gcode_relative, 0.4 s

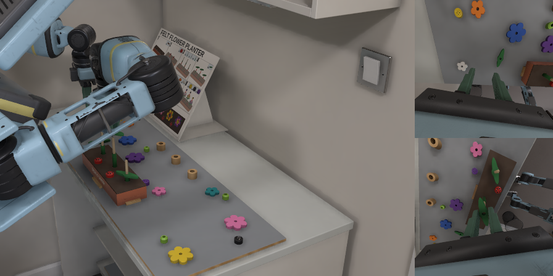R 450 1 162, 0 0 -100, -91 -41 0, 20. L 530 286 132, 0 0 -100, -34 -94 0, 40. Base. Camera -214 -1161 784, 59 68 -44, 76 -65 1

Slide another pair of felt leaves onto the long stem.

T1 G91 G1 X0.1 Y0.4 Z-5.0 A0.0 B0.0 C0.0 S15.7
